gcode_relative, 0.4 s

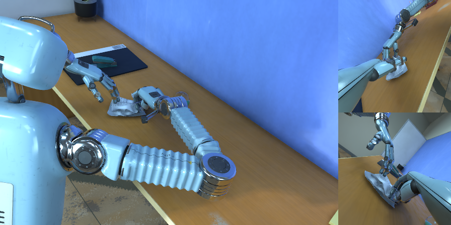R 556 -238 16, 22 15 -96, 78 56 27, 0, tips 16 84 124, 24 100 126, 6 101 127, -11 97 123, -28 100 106. L 534 -65 53, -3 13 -99, -30 94 13, 46, tips 87 -110 81, 27 -166 126, 7 -178 130, -12 -175 121, -36 -157 101. Camera -467 -413 750, 81 5 -58, 13 -99 9

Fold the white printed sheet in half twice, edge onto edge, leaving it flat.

T1 G91 G1 X0.0 Y-0.1 Z0.0 A0.0 B0.0 C0.0 S0.0
T2 G91 G1 X-9.5 Y-22.2 Z-1.7 A-2.8 B-1.9 C16.3 S52.8
T2 M100 (thumb) 3.3 9.9 5.0
T2 M100 (index) -0.1 2.8 1.1
T2 M100 (middle) 0.0 4.4 1.5
T2 M100 (ring) 0.0 2.0 1.0
